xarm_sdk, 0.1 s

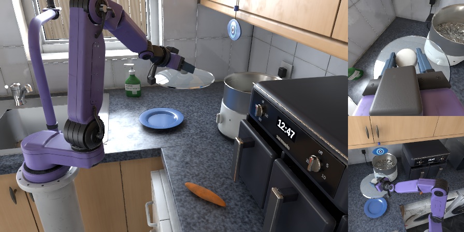R 462 299 244, 72 50 -47, 57 -82 1, 55. Camera 231 -672 566, 17 87 -47, 98 -19 0
arm.set_servo_cartesian([462.3, 298.9, 243.6, 179.3, -62.0, 35.7])
arm.set_gripper_position(497)

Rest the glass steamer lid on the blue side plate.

arm.set_servo_cartesian([433.2, 307.9, 201.6, 179.3, -62.0, 33.7])
arm.set_gripper_position(407)
